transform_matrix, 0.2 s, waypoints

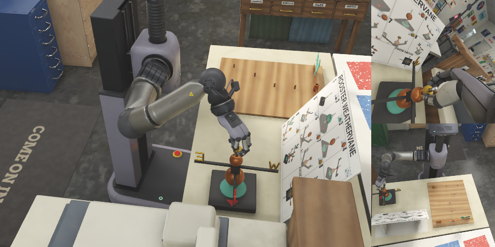R 423 -467 997, 1 -1 -100, 79 -61 1, 17, tips 13 25 104, 20 54 105, 5 55 105, -8 36 48. Base. Camera 486 -1252 1799, -19 71 -67, 97 25 -1
matrix: 0.608 0.794 0.011 0.423 0.794 -0.608 -0.008 -0.467 0.001 0.014 -1.000 0.997; gripper: 0.017; thumb: 0.013 0.025 0.104; index: 0.020 0.054 0.105; middle: 0.005 0.055 0.105; ring: -0.008 0.036 0.048
base: 0.000 0.000 0.000

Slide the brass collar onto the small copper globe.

matrix: 0.608 0.794 0.012 0.423 0.794 -0.608 -0.006 -0.467 0.002 0.013 -1.000 0.978; gripper: 0.002; thumb: 0.013 0.032 0.103; index: 0.020 0.051 0.104; middle: 0.005 0.051 0.104
